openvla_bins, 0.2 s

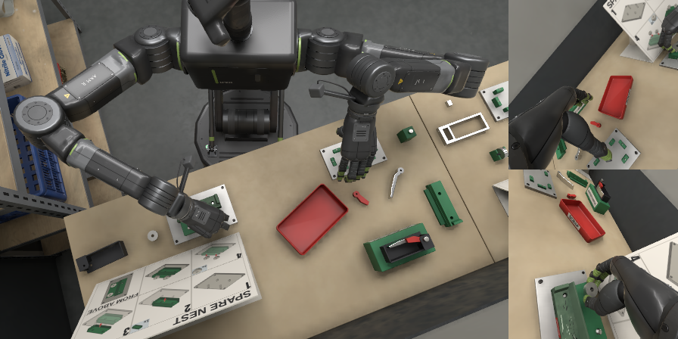R -111 132 948, 0 23 97, 91 40 -9, 21, tips 15 28 124, 24 64 125, 5 65 125, -10 43 56, -22 42 51. L 211 -37 837, 0 23 97, 0 -97 23, 96, tips 15 12 123, 21 -106 124, 4 -106 125, -13 -107 122, -28 -104 102. Base. Camera 1009, 0 -23 -97

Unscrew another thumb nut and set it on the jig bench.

128 128 128 128 114 72 17 128 128 128 128 128 128 128 128 128 128 128 128 128 128 128 128 128 128 128 128 128 255 128 128 128 128 128 128 128 128 128 128 128 128 128 128 128 128 128 128
